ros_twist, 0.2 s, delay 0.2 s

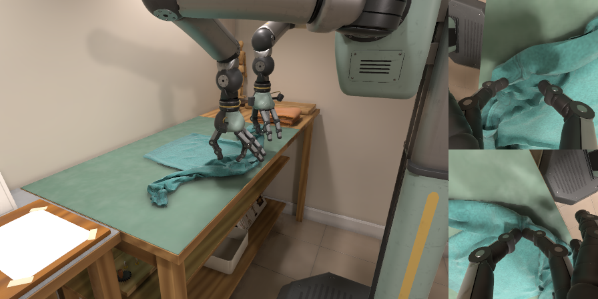R 395 -101 900, 1 0 -100, -88 47 -1, 0, tips 0 -11 146, 23 78 145, 0 5 148, -23 78 145. L 407 123 877, 0 0 -100, 98 21 0, 42, tips 0 31 145, 23 -103 129, 0 -29 147, -23 -102 129. Base. Camera 34 819 1207, 46 -81 -36, -87 -49 -1

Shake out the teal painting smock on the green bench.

right_twist: {linear: {x: 0.000, y: 0.000, z: 0.000}, angular: {x: 0.00, y: 0.00, z: 0.00}}
right_gripper: {position: 0.000}
right_thumb: {thumb_x: 0.000, thumb_y: 0.000, thumb_z: 0.000}
right_index: {index_x: 0.000, index_y: 0.000, index_z: 0.000}
right_middle: {middle_x: 0.000, middle_y: 0.000, middle_z: 0.000}
right_ring: {ring_x: 0.000, ring_y: 0.000, ring_z: 0.000}
left_twist: {linear: {x: 0.000, y: 0.000, z: 0.000}, angular: {x: 0.00, y: 0.00, z: 0.00}}
left_gripper: {position: 0.042}
left_thumb: {thumb_x: 0.000, thumb_y: 0.000, thumb_z: 0.000}
left_index: {index_x: 0.000, index_y: 0.000, index_z: 0.000}
left_middle: {middle_x: 0.000, middle_y: 0.000, middle_z: 0.000}
left_ring: {ring_x: 0.000, ring_y: 0.000, ring_z: 0.000}
cmd_vel: {linear: {x: 0.000, y: 0.000}, angular: {z: 0.00}}
